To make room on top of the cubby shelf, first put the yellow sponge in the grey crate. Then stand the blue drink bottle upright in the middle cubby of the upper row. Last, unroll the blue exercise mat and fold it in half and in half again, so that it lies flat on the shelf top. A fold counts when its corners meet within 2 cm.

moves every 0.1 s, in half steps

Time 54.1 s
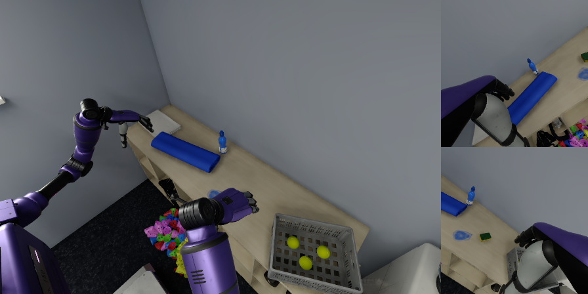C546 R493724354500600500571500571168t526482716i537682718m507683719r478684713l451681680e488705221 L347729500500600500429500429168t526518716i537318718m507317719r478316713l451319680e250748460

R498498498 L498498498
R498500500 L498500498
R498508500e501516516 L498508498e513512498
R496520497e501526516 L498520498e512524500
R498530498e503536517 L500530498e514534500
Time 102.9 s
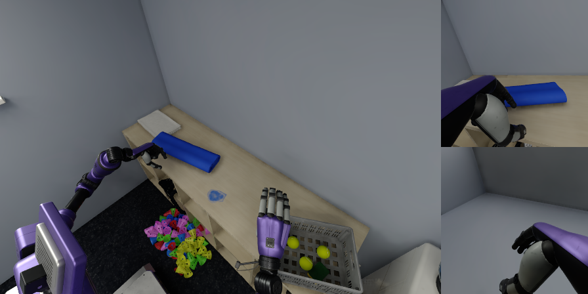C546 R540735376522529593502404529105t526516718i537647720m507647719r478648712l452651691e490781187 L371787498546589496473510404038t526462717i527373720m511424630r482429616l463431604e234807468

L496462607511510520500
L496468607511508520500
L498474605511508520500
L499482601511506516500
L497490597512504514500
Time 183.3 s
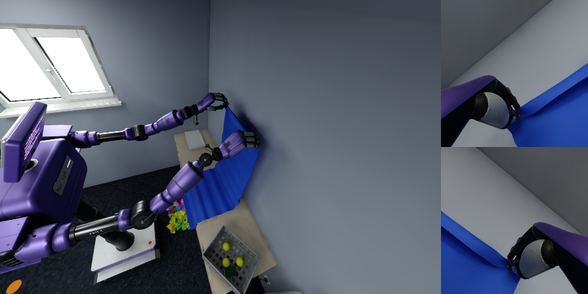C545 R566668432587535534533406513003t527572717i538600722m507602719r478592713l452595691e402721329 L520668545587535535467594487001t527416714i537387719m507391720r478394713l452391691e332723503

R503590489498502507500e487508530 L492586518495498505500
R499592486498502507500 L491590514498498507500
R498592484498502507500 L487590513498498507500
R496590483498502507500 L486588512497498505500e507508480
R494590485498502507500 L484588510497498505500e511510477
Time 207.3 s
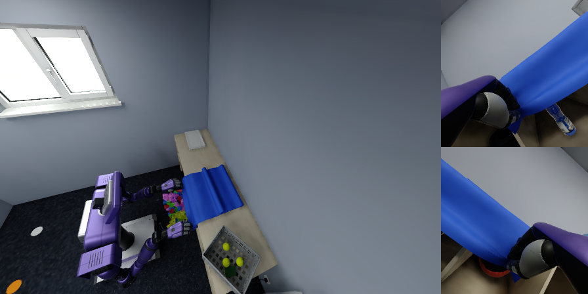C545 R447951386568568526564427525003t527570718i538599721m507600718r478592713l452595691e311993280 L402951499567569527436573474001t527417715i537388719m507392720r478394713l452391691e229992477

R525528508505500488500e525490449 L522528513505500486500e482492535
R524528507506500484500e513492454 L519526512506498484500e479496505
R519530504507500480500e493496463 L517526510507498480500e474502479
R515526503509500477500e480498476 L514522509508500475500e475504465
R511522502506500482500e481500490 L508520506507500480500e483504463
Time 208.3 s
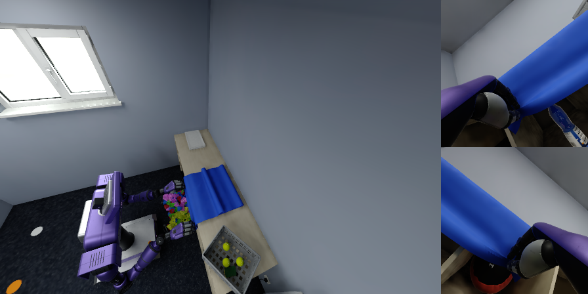C545 R454957389581550532546413518003t527571718i538599721m507600719r478592713l452595691e307992269 L409957502580550532454587481000t527416714i537388719m507391720r478394713l452391691e219992472

hold
hold
hold
R495490495500500498500 L492490500500498498500e507498521
R486476491 L485476496e503496538
R474454486501500496500 L471454492501500496500
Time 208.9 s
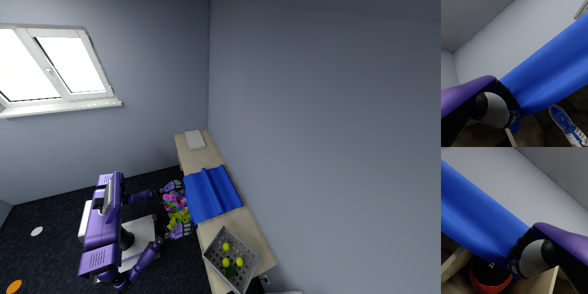C545 R453955389581549532546413518003t527571718i538599721m507600719r478592713l452595691e307992268 L407955502581549533455587481000t527416714i537388719m507391720r478394713l452391691e218992475

R465436484502502493500 L462436489502500493500
R461420483502502491500 L457420486502500493500
R463412484502502491500e517498494 L462410487504498491500e506496525
R477404489504500491500e539498499 L476404493504498491500e525496535
R492400494503500489500e556498509 L492400500503500489500e548500536
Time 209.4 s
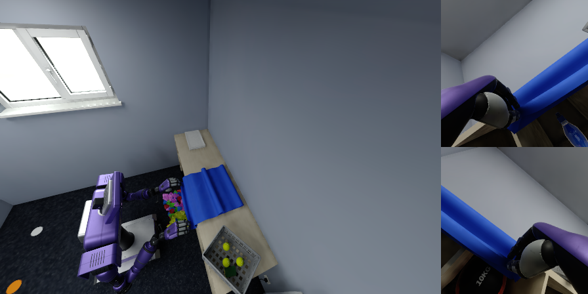C545 R444933385584542534539409515002t527571718i538600721m507600719r478592713l452595691e307992266 L399933498584542534461591484000t527416714i537387719m507391720r478394713l452391691e216990479

R508398500503500489500e576498519 L507398504503500489500e569498547
R518396506503500489500e589496526 L516396508503500489500e582496550
R522394507505500488500e594492533 L521392511505500488500e590494548
R524394507505500488500e593488535 L521392511505500488500e591490546
R524394507505500488500e593484535 L521394511503500489500e593486543
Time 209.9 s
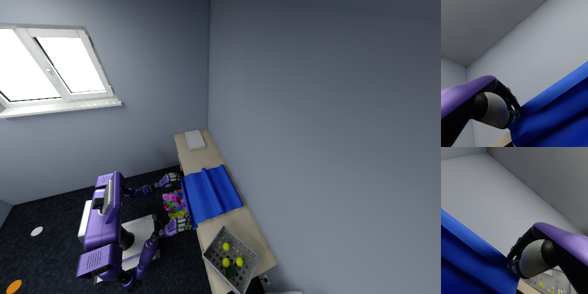C545 R449905387587534535531406512002t527572718i538600721m507601719r478592713l452595691e329990273 L404905500587534536469594487000t527416714i537387719m507391720r478394713l452391691e236989493

R525392508503500489500e596478539 L524392513503500489500
R531396511502500491500e603472541 L530394515502500491500
R540400513 L537398518
R549408517502500500500e599462562 L546406522500500498500
R554410518500500502500 L551410523500500500500
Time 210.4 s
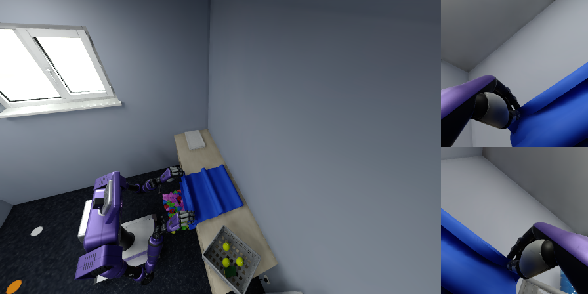C545 R459879391588531535528405511002t527572717i538600722m507601719r478592713l452595691e358981286 L414879504588531536472595488000t527416714i537387719m507391720r478394713l452391691e265980507

R556414519499500502500 L555414524499500502500
R558414519499502504500 L555414524497500503500e605430545
R560412520499502504500 L558412525497500505500e603424541
R561408522499500504500 L560410529497500505500
R564408519497500505500 L562406526497500505500
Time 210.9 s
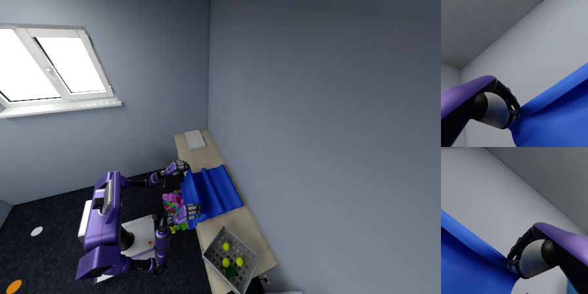C545 R476857398586538534535407514002t527572718i538600721m507601719r478592713l452595691e386962303 L431857511586538535465592485000t527416714i537387719m507391720r478394713l452391691e296959519

R565408521498500507500e580412540 L562406526497500505500
R565408521499500506500e571410540 L560406527497500503500
R563406522499500504500e563412538 L560406529497500503500
R563408522499500504500e555412538 L560406529499500502500
R565406521499502504500e546412538 L562404528499500502500
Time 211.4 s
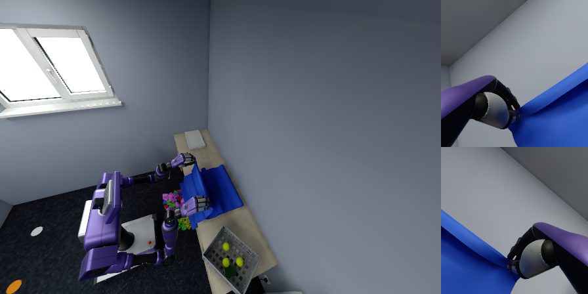C545 R492836405583546533542411517003t527571718i538600721m507601719r478592713l452595691e407934315 L447837517582546534457589483000t527416714i537388719m507391720r478394713l452391691e321932524

R563406522499502502500e541410535 L560404527497500503500
R563406522500500502500e535410533 L560406527496500501500
R565412523500500502500e538404505 L562412528498498500500
R568418525500500502500e547390464 L567418529500498498500
R576428525e541394449 L573428532499500496500
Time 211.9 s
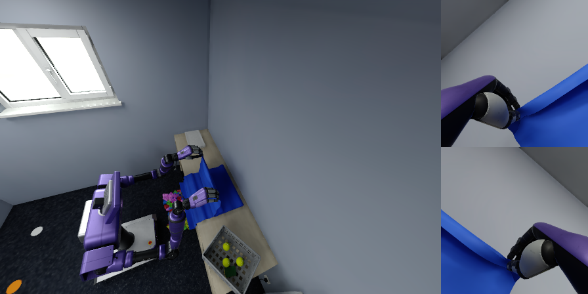C545 R510814412578554531550416520003t527571718i538599721m507600719r478592713l452595691e420901320 L465814525578554532450584480001t527416714i537388719m507392720r478394713l452391691e336902523

R583440527e525416469 L580440534e523436492
R589454530505498495500e516428482 L587450537500498492500e509434510
R592460531e508440500 L587458539e511442502
R593458529e500450525 L589460538e516446488
R592460531e493452541 L589462538e511440493
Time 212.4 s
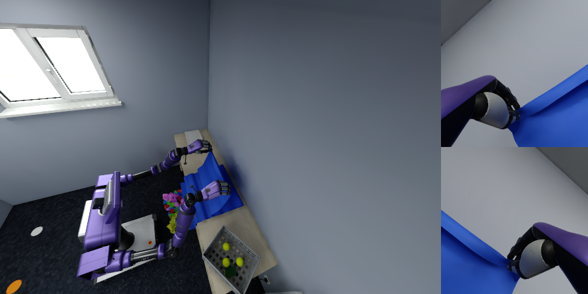C545 R537800423577557530553418521003t527571718i538599721m507600719r478592713l452595691e424874319 L492800535576557531447582479001t527416715i537388719m507392720r478394713l452391691e342878522

R585472529 L581472538e510446489
R570492524 L566488534502500489500e513470478
R551524514506502492500 L547522524
R533560509505502495500 L528558514502498491500
R517584504503502495500 L514586509501498494500
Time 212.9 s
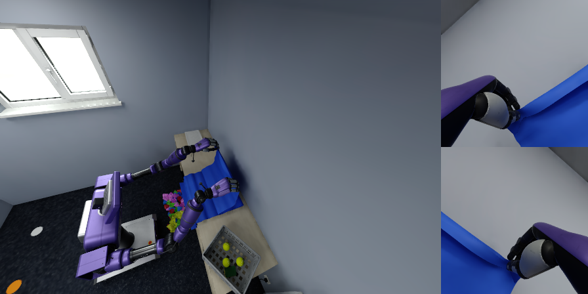C545 R554802430576557531553418521003t527571718i538599721m507600719r478592713l452595691e422867326 L509802542576557531447582479001t527416715i537388719m507392720r478394713l452391691e344869520

R508600498 L505600505
R494600493500502498500 L492600500500500498500
R483596490e497580480 L481594496
R465584484499500502500 L463582490499498502500
R447570476 L444570481e478582503
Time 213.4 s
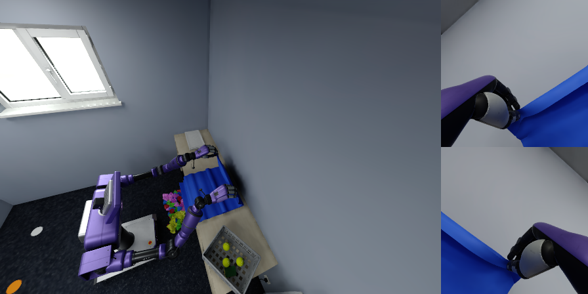C545 R552828428578555531551416520003t527571718i538599721m507600719r478592713l452595691e422891319 L506828541577555531449583479000t527416714i537388719m507392720r478394713l452391691e339894523

R428560468499500502500 L427558472500500502500e471584507
R415552465 L414552469
R411548464497500503500e478582477 L408548469499500504500
R411548462497500503500e476578477 L408546467499500504500
R411550464497502503500e476568469 L410548466501500504500
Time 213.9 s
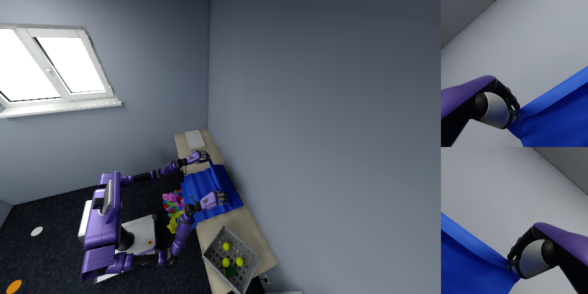C545 R529842419579552533548414518003t527571718i538599721m507600719r478592713l452595691e417917308 L484842532579552531452585479000t527416714i537388719m507392720r478394713l452391691e326919527

R413548461497502503500 L410548466501500504500
R411546462 L408546469
R409546462497500503500 L408546467499500504500
R411546462496502501500e470554462 L408548467e450552508
R411550464e470552460 L410550466501498504500e446550507
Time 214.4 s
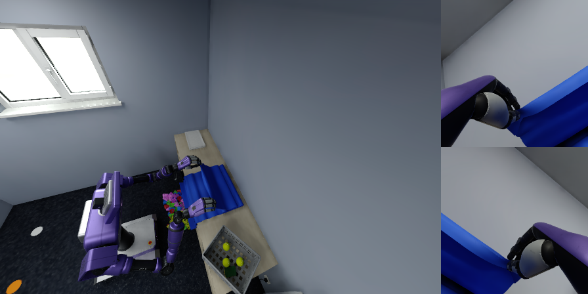C545 R504855409581549533546413517002t527571718i538599721m507600719r478592713l452595691e408936296 L459855522581549532455587481000t527416714i537388719m507392720r478394713l452391691e310938529

R411552464496502501500e464554461 L412550466500498502500
R413556463498502499500e455562459 L412556468500500500500
R415564465500500498500e446568455 L414564469502500500500
R420570468499500496500e435570452 L417570471503498497500
R422570467501502494500e426570450 L419570470503498495500
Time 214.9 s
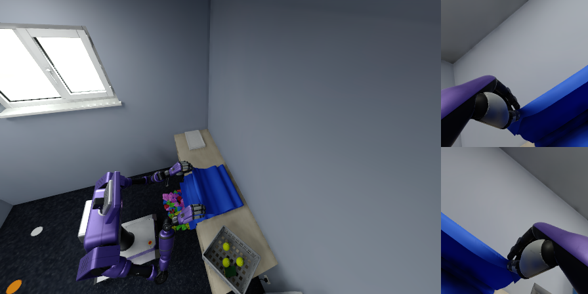C545 R480871400583544534541410516002t527571718i538600721m507600719r478592713l452595691e393955283 L435871513584544533460590483000t527416714i537388719m507392720r478394713l452391691e288958528

R422570467501502494500e420568449 L421570470503498495500
R425570469501502494500e417564448 L424570473503498495500
R429568470501502494500e414558451 L427568472503500495500
R431566471501502494500e412552451 L430566474503500495500
R434560473501502494500e413544455 L435562477502498493500
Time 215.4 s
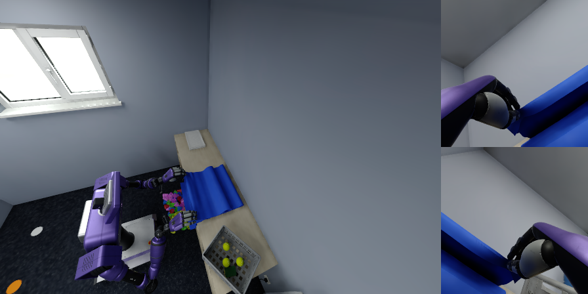C545 R460888392587534536532406512002t527572718i538600721m507600719r478592713l452595691e368973268 L415888505587535534468594487000t527416714i537387719m507391720r478394713l452391691e258975518

R442554475501502494500e421536462 L441554479503498495500
R461540483e442524473 L457540484501498498500
R477526489498502500500e468510487 L473524492500498500500
R490510494e493502496 L489510498
R495504497e504500499
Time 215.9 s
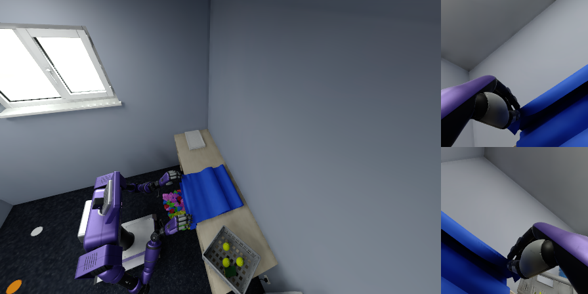C545 R451897388589530535528405511002t527572718i538600722m507601719r478592713l452595691e353979261 L406897501589530536472595489000t527416714i537387719m507391720r478394713l452391691e241982509

R499500496e509498502
Re506498501 L496498501
R499498496500500500500
hold
hold
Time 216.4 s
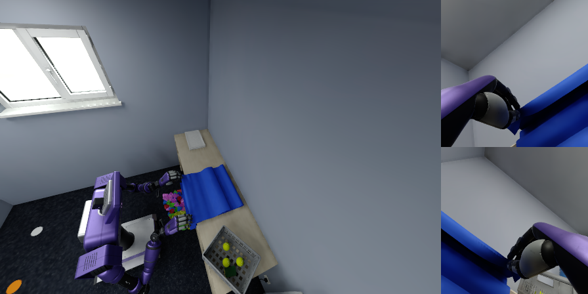C545 R451898388588531536529405512002t527572718i538600722m507601719r478592713l452595691e353979260 L406898501588531536471595488000t527416714i537387719m507391720r478394713l452391691e242982510

hold
hold
hold
hold
hold
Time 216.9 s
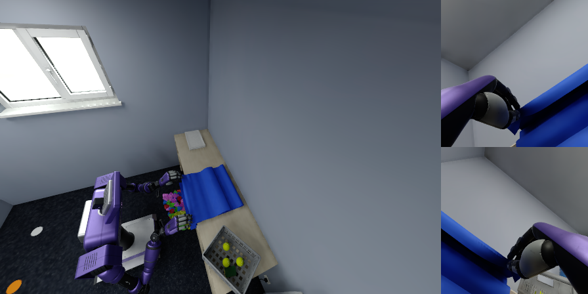C545 R451898388588531536529405512002t527572718i538600722m507601719r478592713l452595691e353979260 L406898501588531536471595488000t527416714i537387719m507391720r478394713l452391691e242982510

R497506497 L496506499
R495518495499502502500 L494516499498500500500
R492534494499502504500 L489532498497500503500
R490544494499502504500e476508485 L487546497497500505500
R488554493497502505500e473508482 L487554497498498507500
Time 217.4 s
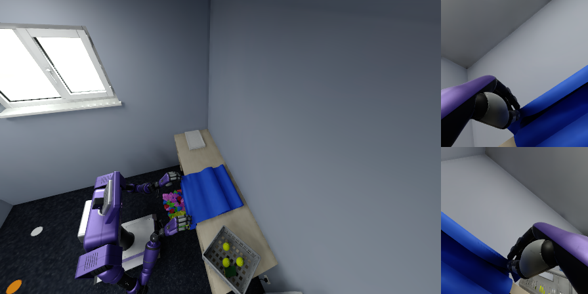C545 R449904387587533535531406512002t527572718i538600721m507601719r478592713l452595691e349980258 L404904500588534535469594487000t527416714i537387719m507391720r478394713l452391691e236983507

R490556492496502507500 L489556497498498507500
R495554497496500509500 L494552499498500507500
R502550500496500509500 L501550504496500509500
R511548502497502511500e501498498 L510548506495498512500e507494513
R517544504495502512500e513496503 L514544507495498512500e516494517
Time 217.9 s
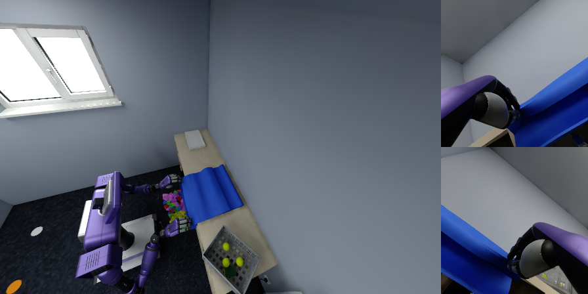C545 R449919387585540534538409514003t527571718i538600721m507601719r478592713l452595691e343982255 L404919500585541534462591484000t527416714i537387719m507391720r478394713l452391691e229984505

R517540504495500512500e517496504 L514538509497498511500e520494514
R515538503495500512500e515496504 L514538509497500511500e520496514
R513530501e514496505 L512528505496500509500
R508518500497502505500 L505516505
R502508500 L500506502499500502500
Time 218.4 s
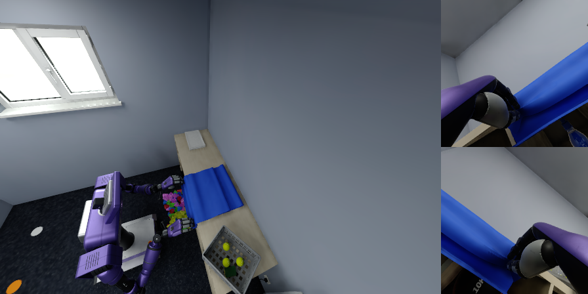C545 R453928389582547533544412517003t527571718i538600721m507600719r478592713l452595691e344981255 L408928502581548533456588482000t527416714i537388719m507391720r478394713l452391691e231984507

R500504498
hold
hold
hold
R500508498e484516518 L499506502e510516475
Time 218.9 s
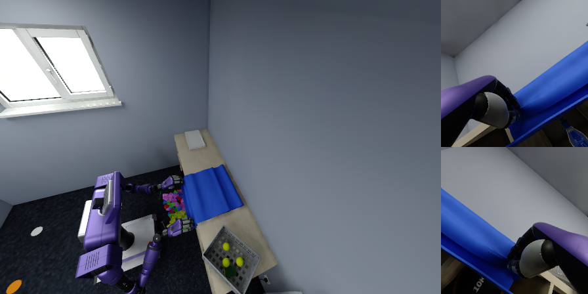C545 R453928389582548533545412517003t527571718i538600721m507600719r478592713l452595691e344981255 L408928502581548532455588482000t527416714i537388719m507391720r478394713l452391691e231983507

R500524498499500502500e439554554 L499522502e509546428
R500546498e406584580 L498542500499498502500e510574395
R501558496e394590591 L498556500e507582383
R501560496e393584594 L498556500e505576384
R499550496e410570588 L498548500e509566399
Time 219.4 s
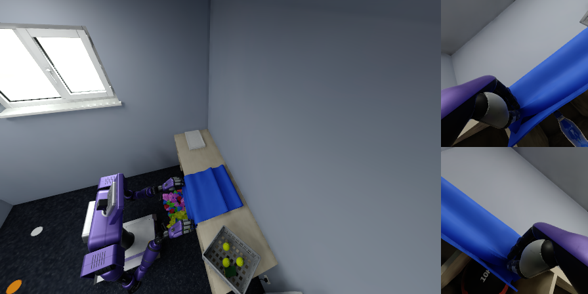C545 R453939389580550533546413519003t527571718i538600721m507600719r478592713l452595691e323999272 L408940502580550532453586482000t527416714i537388719m507391720r478394713l452391691e231999485

R499546496e425560582 L498542500e514558414
R499534496e438554583 L498532500499498496500e521554423
R500524498e456550583 L499518502e530552435
R500502498e468528572 L499502502e530530445
Re480506544 L498492500500498498500e521508466
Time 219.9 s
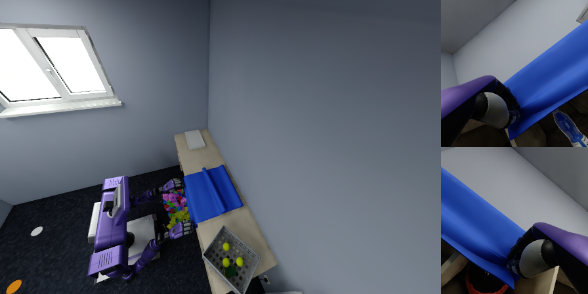C545 R453947389581549533545413518003t527571718i538600721m507600719r478592713l452595691e308999290 L408948502581549532454587482000t527416714i537388719m507391720r478394713l452391691e235999469

Le510498481
hold
hold
hold
hold
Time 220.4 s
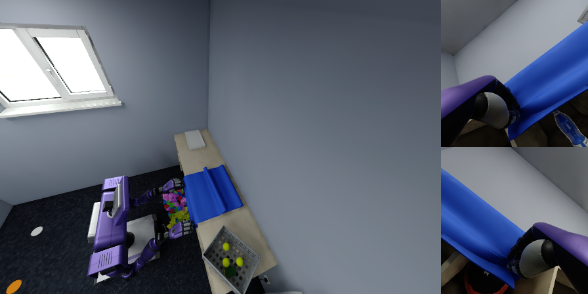C545 R453947389581549533545413518003t527571718i538600721m507600719r478592713l452595691e306999292 L408947502581548533455587482000t527416714i537388719m507392720r478394713l452391691e235999467

hold
hold
hold
hold
hold
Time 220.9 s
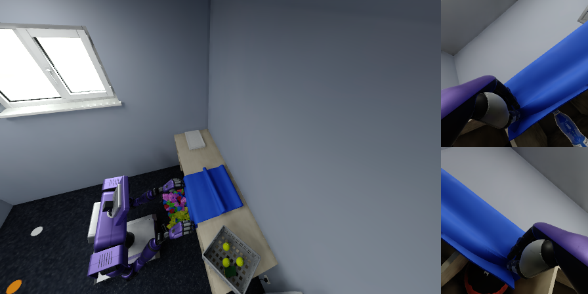C545 R453947389581549533545413518003t527571718i538600721m507600719r478592713l452595691e306999292 L408947502581549533455587482000t527416714i537388719m507392720r478394713l452391691e235999466

R499502502e510500498 L495500505
R495504505e511500495 L494500510e503498528
R492506510500502498500e509500496 L494500516e499496546
R491508514e509500496 L493500520e499494548
R493508512e512500497 L494498518e498494544
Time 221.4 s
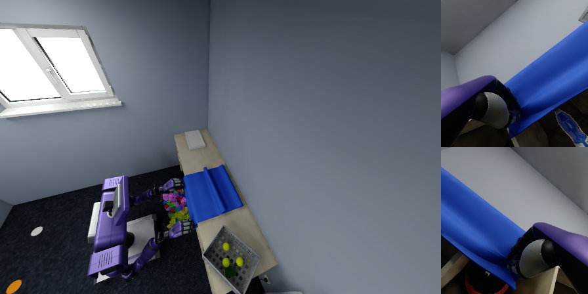C545 R452948390582548532545412517003t527571718i538600721m507600719r478592713l452595691e306999291 L407947504581548533455587482000t527416714i537388719m507391720r478394713l452391691e233999474

R494504510e519500491 L493498514e501494537
Le503496520
R500500500
R500500498
hold
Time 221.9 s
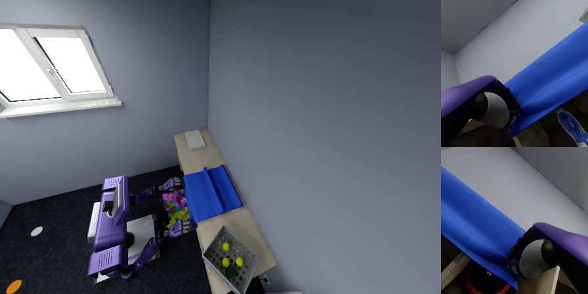C545 R451949392582548532545412517003t527571718i538600721m507600719r478592713l452595691e307999290 L407947506581549532455587482000t527416714i537388719m507391720r478394713l452391691e232999479

hold
hold
Re517500494 Lt502482493
R500500498t501520492i498483494m500495498r500502500l499502501e523500484 Lt502492496i499512497m500507497e506498517
R500504498500500498500t500501498i498496497m500501500r500509500l499509501e520500481 Lt500511501i499509499m500505499
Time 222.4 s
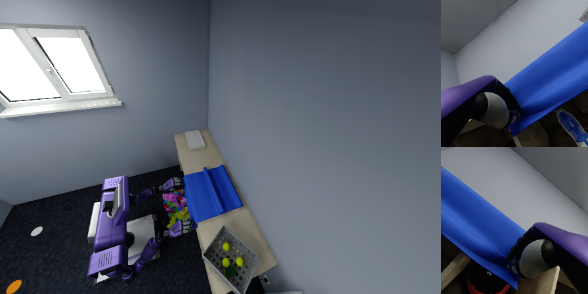C545 R451949392582548532545412517003t527571718i538600721m507600719r478592713l452596691e309999288 L407947506581549533455587482001t527416715i537388719m507391720r478394713l452391691e232999480

R498508499t499495500i499499498m500499501r500508500l500507500e516498480 L497500503t500523503i499507500m500504499
R497512497t499485500i499509498m500508500r500512500l501510499e513498478 L499504502500500498500t499527503i499502501m500499500r500496500l500497500
R496510499t499491500i500504499m500503500r500504500l500504500e511498479 L498506500t499521502i500500501m500499500r500498500l500499500
R496514499501500498500t500485500i500511500m500509500r500510500l500511500e504500483 L500510498501500496500t500513500i500494500m500494500r500494500l500494500e494502491
R496514499502500493500t500495500i500504500m500503500r500505500l500506500e494500485 L498512499502500493500t500502500i500497500m500497500r500497500l500497500e489502488
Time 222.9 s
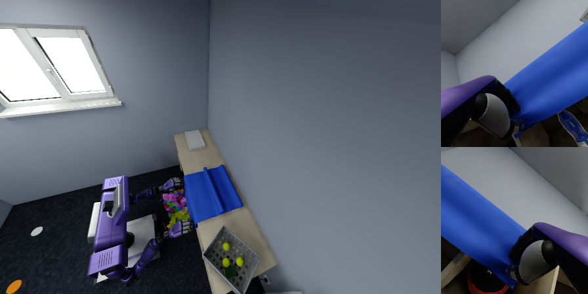C545 R451951392583546532543411517023t526557717i537606719m507606719r478605713l452609691e309999282 L406948506582547533457588482029t526448718i537393720m507392719r478391713l452388691e229999479

R496516501502500493500t500491500i500509500m500509500r500511500l500511500e489500488 L497518497502500493500t500504500i500492500m500492500r500493500l500492500e484502485
R498514500504500491500t500498500i500504500m500504500r500505500l500505500e484498494 L497516497504500491500t500502500i500495500m500495500r500496500l500496500e484502475
R500516498505500486500t500493500i500508500m500509500r500508500l500509500e468500506 L498518499505500486500t500506500i500491500m500493500r500493500l500493500e486506442
R500520498506500484500t500498500i500503500m500503500r500502500l500502500e446500525 L500522500506500482500t500501500i500498500m500499500r500498500l500498500e491508403
R500518500506500484500t500493500i500507500m500508500r500507500l500507500e444500542 L500520500506498484500t500507500i500494500m500494500r500493500l500493500e500506399
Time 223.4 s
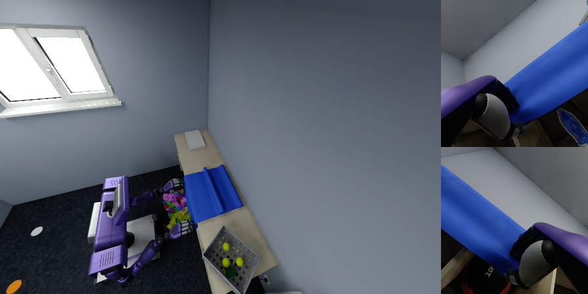C545 R451955391587537534534407514042t526548717i537616719m507616719r478617713l452621691e299999282 L406952506586538534465593486044t526453718i537382720m507383719r478383713l452379691e223999466

R499514502505500488500e452498549 L500514498505498486500t500505500e510504415
R500514502504500491500i500504500e474500535 L500512500502498489500i500496500e520502427
R502512500504502493500m500501500e497500513 L502512500500500492500e524500430
R502516501504502493500t500496500i500504500m500503500r500504500l500504500e526502479 L502510500502500491500t500504500i500496500m500496500r500497500l500496500
R501514504505500488500m500503500e562502442 L502512500503498489500
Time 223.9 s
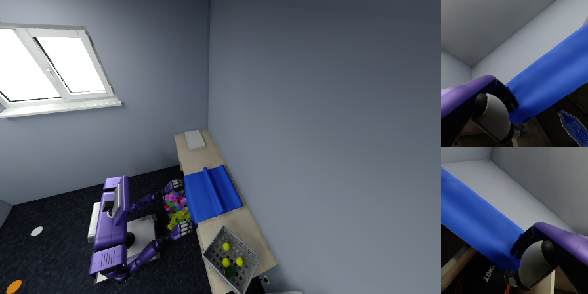C545 R451958392591523535522403508054t526542717i537622719m507623719r478623713l452627691e292999285 L407955506590524536478597491055t526458718i537377720m507378719r478376713l452373691e226999442

R503516503504498485500e583498426 L504516499505498486500
R506510501503498487500e571496446 L504512501503498489500e542490436
R504504501e537498481 L502504501e515502501
Li500501500e496508536
Le492510543
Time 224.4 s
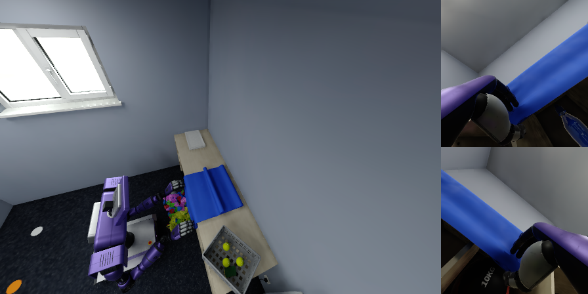C545 R452960393592514536513401505060t526539717i537625719m507625719r478626713l452630691e306999272 L407957507592515537486599494061t526461718i537374720m507375719r478374713l452370691e231999429

Le493508539
Le495506532
Le499506529
hold
Le500504527
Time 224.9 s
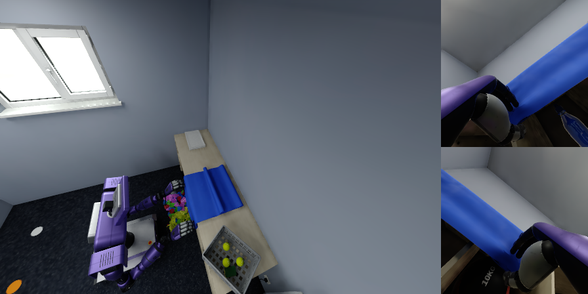C545 R452960393592515536514401506060t526539717i537625719m507625719r478626713l452630691e304999272 L407957507591516537485599493061t526461718i537375720m507375719r478374713l452370691e228999436

hold
Le501504529
L500500498
Le502504526
hold
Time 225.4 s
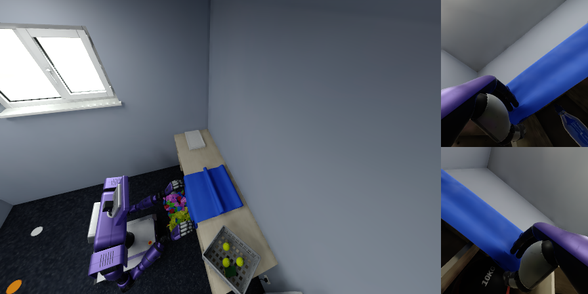C545 R452960392592515536514401505060t526539717i537625719m507625719r478626713l452630691e305999272 L408957507592516537486599493060t526461718i537375720m507375719r478374713l452370691e226999441

Le503504528
hold
Le503504528
hold
Le503502528
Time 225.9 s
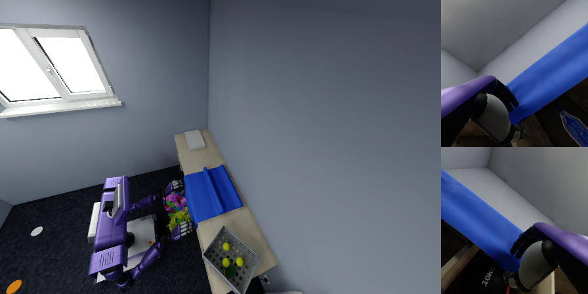C545 R452960393592515536514401506060t526539717i537625719m507625719r478626713l452630691e305999272 L407957507591516537486599493060t526461718i537375720m507375719r478374713l452370691e224999446

hold
Le502502533
hold
Le502502534
hold
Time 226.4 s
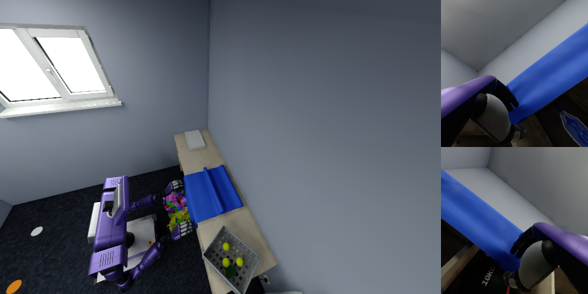C545 R452960393592515536514401506060t526539717i537625719m507625719r478626713l452630691e305999272 L408957507591516537486599493060t526461718i537375720m507375719r478374713l452370691e222999454

Le502502541
R500500500501500498500t501496500i500503500m500504500r500504500l500504500 L500500498501502498500t500504500i500497500m500496500r500496500l500497500
R502508501505500488500 L502508501505500488500e499496597
R506514501508502482500t500495500i500504500m500504500r500504500l500504500 L507512502508500482500t501504500i500496500m500496500r500496500l500496500
R509516504507500478500t500495500i500505500m500504500r500504500l500504500 L509518504509502479500t501504500i500496500m500496500r500496500l500496500
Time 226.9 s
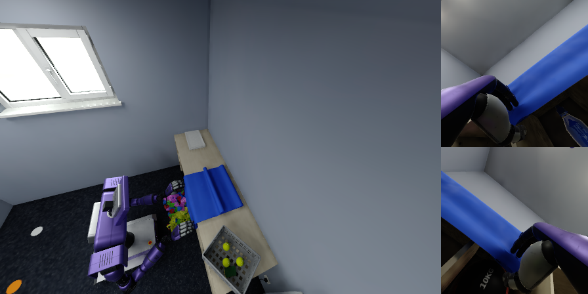C545 R452961392593506536506400501067t526535717i537628719m507629719r478630713l452633691e313999267 L408958507592507538494600496068t526465718i537371720m507371719r478370713l452367691e220999472

R514514505507498476500t500495500i500505500m500504500r500504500l500504500 L511514503511502477500t500504500i500496500r500496500l500496500
R518514506508498473500t500494500i500505500m500505500r500505500l500505500 L516516506513502476500t500506500i500494500m500495500r501494500l500494500
R520516507510498473500i500504500m500504500r500504500l500504500 L518516508512502474500t500504500i500496500r501497500l500496500
R523514509509500471500t500494500i500505500m500506500r500506500l500506500 L521514509512502472500t500506500i500494500m500494500r500494500l500494500
R525512508508500471500m500504500r500504500l500504500e569492549 L525512508514502474500t500504500i500497500m500496500r500497500l500497500
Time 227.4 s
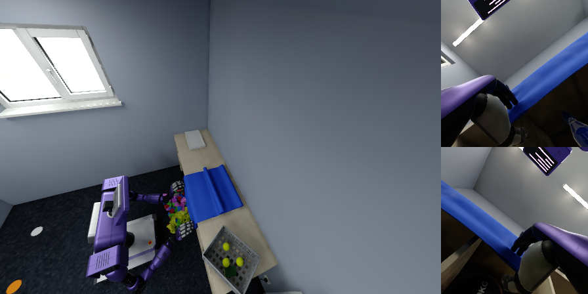C545 R455964394590475535477403490082t526528717i537636719m507636719r478637713l452641691e337999268 L411961508589476538523597507082t526472718i537364720m507364719r478363713l452359691e233999492

R525508510508500473500t500495500i500505500m500505500r500505500l500505500e569490555 L527510508514502474500t500506500i500495500m500495500r500495500l500495500
R523504511508500475500e582482556 L525506508512504474500
R523502511508500475500e592476556 L525502508510502475500r500497500
R525498510508500473500e594470564 L524496507510502475500
R525496510508500473500e590466573 L526496504510502475500
